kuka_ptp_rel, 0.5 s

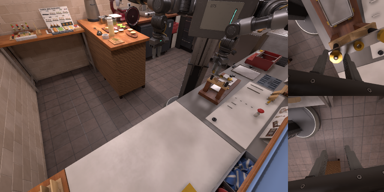R joints 112 53 -112 124 -80 9 96, 432 -350 1182, 0 0 -100, 89 -45 0, 42. L joints 100 4 -113 130 -66 -7 145, 338 72 1089, 0 0 -100, 93 36 0, 37. Torso joints 934. Base. Camera 1214 -164 1580, -66 -24 -71, -34 94 0

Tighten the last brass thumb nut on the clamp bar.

L: PTP_REL {A1 -0.12, A2 -0.14, A3 0.16, A4 0.02, A5 -0.26, A6 -0.06, A7 1.41}
L: GRIP(0.0)
